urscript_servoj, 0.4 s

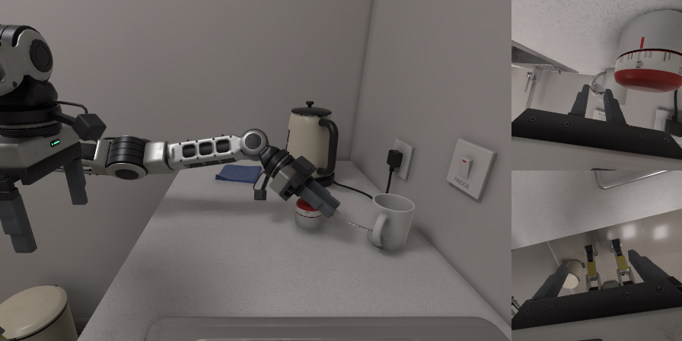R joints 112 14 -81 100 -66 99 -90, 341 10 1061, 0 0 -100, 0 -100 0, 110. L joints 77 15 -38 31 74 -47 143, 778 177 989, 74 -46 -48, 53 85 0, 27. Torso joints 347. Camera 607 -348 1275, 3 93 -37, 100 -2 2
servoj([1.9574, 0.2384, -1.4168, 1.7392, -1.1543, 1.7357, -1.5759]) # right
rq_move(0) # right
servoj([1.3468, 0.2565, -0.6697, 0.5346, 1.2909, -0.8264, 2.4921]) # left
rq_move(192) # left
set_torso([0.347])

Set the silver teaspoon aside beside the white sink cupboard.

servoj([1.3513, 0.2674, -0.6711, 0.5225, 1.4534, -0.9307, 2.2971]) # left
rq_move(214) # left
